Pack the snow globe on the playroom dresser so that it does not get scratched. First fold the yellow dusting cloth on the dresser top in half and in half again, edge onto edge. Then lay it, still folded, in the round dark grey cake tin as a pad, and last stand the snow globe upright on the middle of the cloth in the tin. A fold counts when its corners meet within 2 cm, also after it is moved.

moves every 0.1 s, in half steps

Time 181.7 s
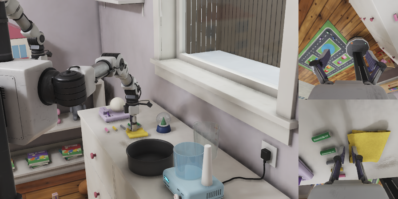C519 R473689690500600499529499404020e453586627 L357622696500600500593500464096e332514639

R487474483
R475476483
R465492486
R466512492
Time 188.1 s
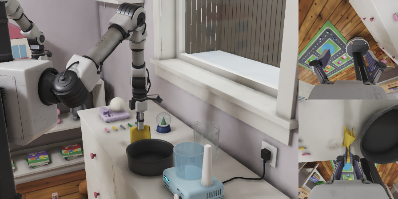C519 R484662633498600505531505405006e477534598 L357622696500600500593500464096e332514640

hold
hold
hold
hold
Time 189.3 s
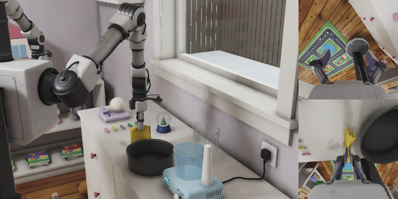C519 R484662633498600505531505405006e477534598 L357622696500600500593500464096e332514640

R503502478502500500500
R506504462504500500500
R510506453504500502500
R510506453504500502500
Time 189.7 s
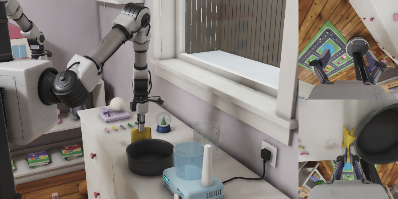C519 R486662628497600507531508405006e483534592 L357622696500600500593500464096e332514640

R508508454504500500500
R504510456504500500500
R504512456504500500500
R504514454504500500500
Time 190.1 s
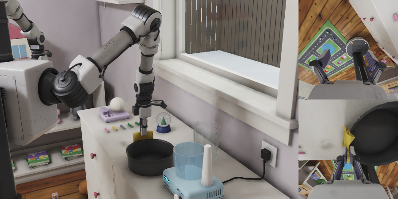C519 R488664620495599510531511405006e493536583 L357622696500600500593500464096e332514640

R505526450504500500500
R507540446504500500500
R507552446504500500500
R507554450
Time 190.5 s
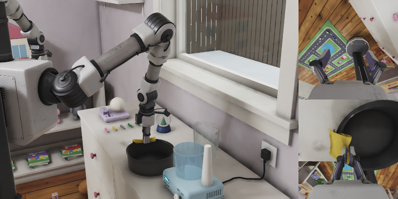C519 R491670611495599514530515406006e504544572 L357622696500600500593500464096e332514640

R505552452
R505548452498498498500
R507540450496498496500
R509534447494500496500
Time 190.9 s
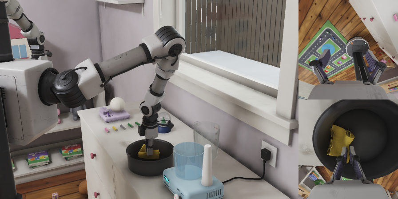C519 R494680602495599513531514406006e512554564 L357622696500600500593500464096e332515640

R509530447492500496500
R509528449490500497500
R510524453490500497500
R510520455492500496509
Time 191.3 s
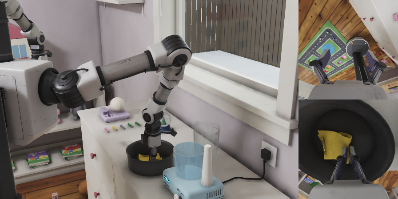C519 R498686592497600508531508405006e516561556 L357622696500600500593500464096e332515640

R504514466
R501506476498500498522
R499500482
R499496484498500500506
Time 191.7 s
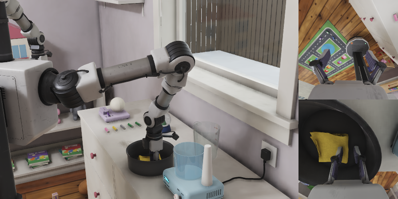C519 R499687587498600506532506405032e518564548 L357622696500600500593500464096e332515640

R497478490494500500500
R496458496492502500500
R494446502490500501500
R492444506490500503514
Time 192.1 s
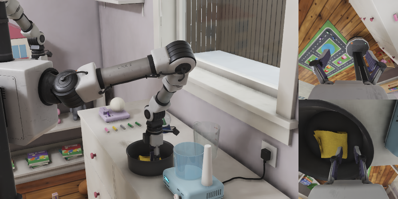C519 R500680587498600502531502405033e518561542 L357622696500600500593500464096e332515640

R495436518498500500500
R496428530506500500516
R498424538510500499500
R498430538510500499500
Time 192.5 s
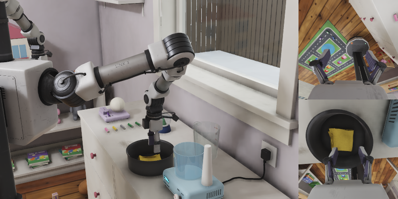C519 R500666593498600504531504405060e516554538 L357622696500600500593500464096e332515640

R497454524
hold
hold
hold
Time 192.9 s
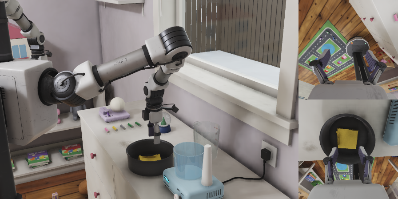C519 R500660597498600506531506405060e515550538 L357622696500600500593500464096e332515640

hold
R500494540502500494510
R502490584501500490517
R500492612501500488500
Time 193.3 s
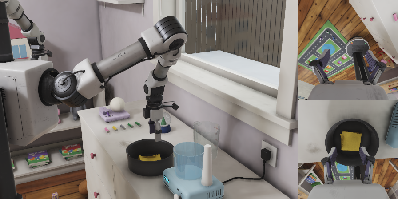C519 R501659605501600506531506405074e508540555 L357622695500600500593500464096e332515640

R500494616501500488507
R504496610503500486500
R508496606505500486505
R508498606505500486500
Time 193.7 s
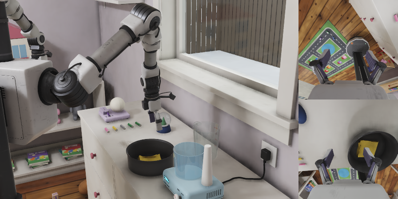C519 R503659629511599506531503405086e489534586 L357622696500600500593500464096e332514640

R506498610505500486504
R504498614505500484500
R504498614503500484504
R504498614503500486500
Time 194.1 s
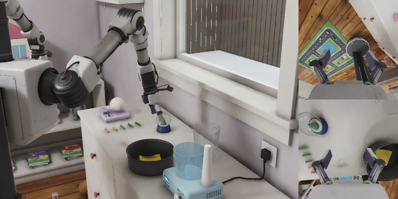C519 R505658653521597508531501405094e474539604 L357622696500600500593500464096e332514640

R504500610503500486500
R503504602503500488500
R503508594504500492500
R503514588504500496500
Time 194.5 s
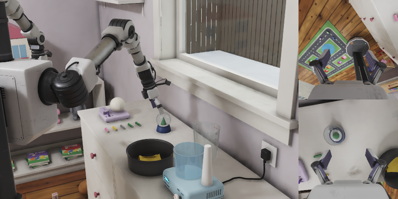C519 R506659675529595508531499405094e465551616 L357622696500600500593500464096e332514639

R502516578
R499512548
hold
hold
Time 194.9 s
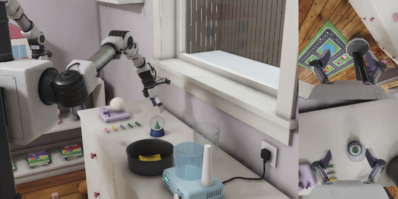C519 R507662686529595509531499405094e463561620 L357622696500600500593500464096e332514639

hold
hold
R483502475
R466504454
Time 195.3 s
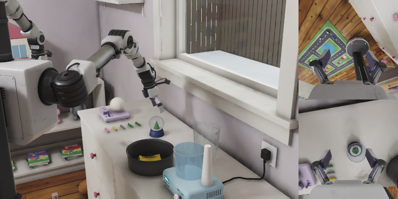C519 R506662684529595509531500405094e463559620 L357622696500600500593500464096e332514640

R457504442
R459502446
R472502463
hold
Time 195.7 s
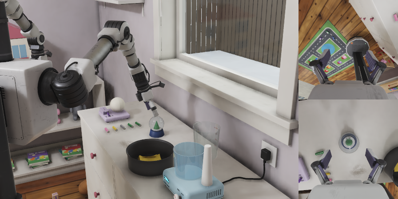C519 R499662675530595510531500405094e460551618 L357622696500600500593500464096e332514640

hold
hold
hold
R500514496
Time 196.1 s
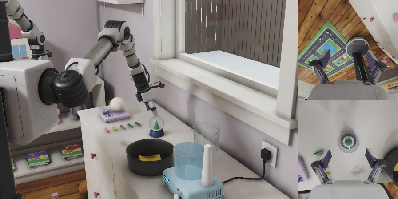C519 R499663675529595509531500405094e461551618 L357622696500600500593500464096e332514640

R504530496
R508546500
R512552503
R512556501
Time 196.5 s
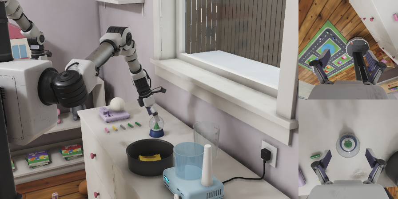C519 R501671675529595509531500405094e463559620 L357622696500600500593500464096e332514640

R512552501
R510542499
R506530498
R502516496
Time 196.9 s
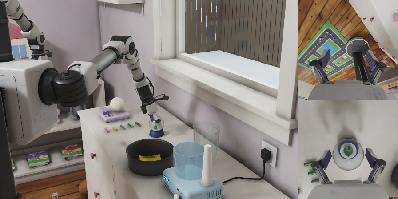C519 R504680676529595509531500405094e465567621 L357622696500600500593500464096e332514639

R498506496
hold
R494498496500500498490
hold
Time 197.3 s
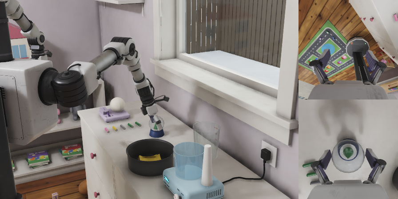C519 R504681676529595509531500405093e465568621 L357622696500600500593500464096e332514640

R496500496
hold
R498500496500500500480
hold
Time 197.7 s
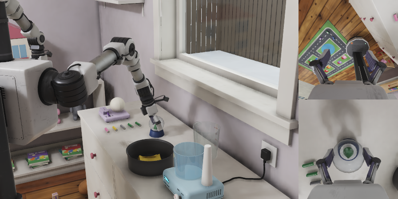C519 R504681676529595509531500405079e465569621 L357622696500600500593500464096e332514640

R496500496
hold
R496496496
R494478494
R489456491
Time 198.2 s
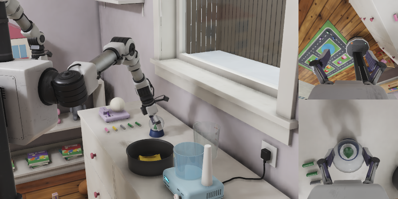C519 R504680676529595509531500405078e465567621 L357622696500600500593500464096e332514640

R479432479
R468416464
R463410452
R465416444
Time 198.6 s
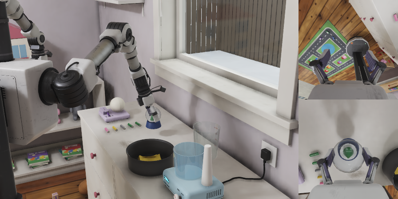C519 R499665670530595510531500405078e462550617 L357622696500600500593500464096e332514639

R472436427
R481454411
R490478394
R496492386
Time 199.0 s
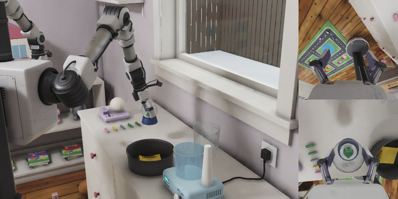C519 R496655654529595510532500405078e463534608 L357622696500600500593500464096e332514640

R498502382
R498502382
R498504382
R498504384
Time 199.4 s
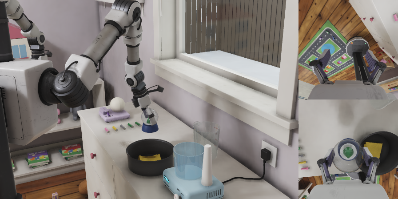C519 R496655631529595510532500405078e474528595 L357622696500600500593500464096e332514640

R498504384
R498502384
R498504384
R498504392
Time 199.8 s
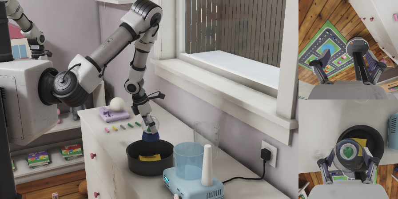C519 R497655611529595511532501405078e495530573 L357622696500600500593500464096e332514640

R496504428
R494502470
hold
hold
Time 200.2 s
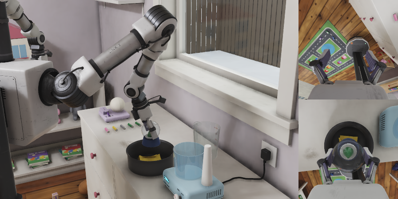C519 R497656599529595509531500405078e502535562 L357622696500600500593500464096e332515640

hold
R496500494502500500500
R498504494
R496528496
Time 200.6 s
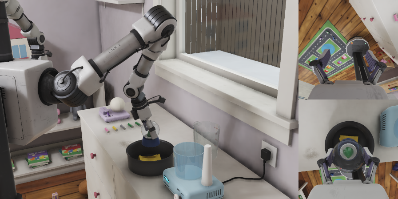C519 R497656600529595510531500405078e503536561 L357622696500600500593500464096e332514640

R496558498
R494580500
R494584500
R494568498
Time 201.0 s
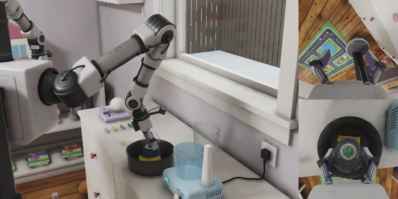C519 R497671600530595510531500405078e503545576 L357623696500600500593500464096e332515640

R494548494
R496532494
R494524494
R494514498
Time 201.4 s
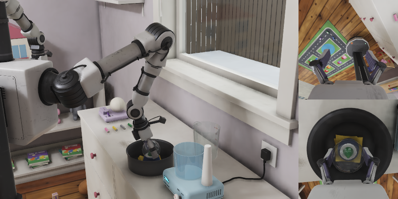C519 R497678600529595510531500405078e502552583 L357622696500600500593500464096e332514640

hold
hold
R498502498
hold
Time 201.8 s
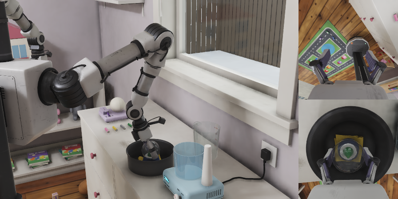C519 R497679600530595510531500405078e502552583 L357622696500600500593500464096e332515640

hold
R498504498500500500510
R498502498500500500518
R498500498
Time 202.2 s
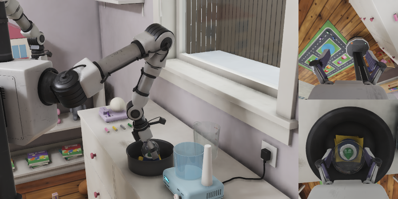C519 R497680600529595510531501405092e503553583 L357622696500600500593500464096e332515640

R496494496
R494478496
R494460496
R496438498
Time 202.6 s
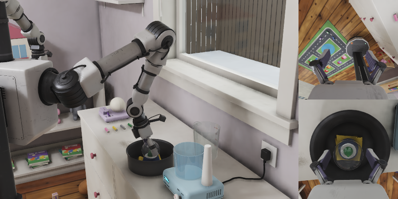C519 R497675600529595510531501405096e503549579 L357622696500600500593500464096e332514640

R496422498
R496412498
R496410498
R496408498
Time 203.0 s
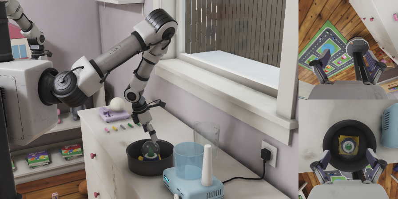C519 R497660600529595511531501405096e504537562 L357622696500600500593500464096e332515640

R496416498
R496446498
R496480500
hold
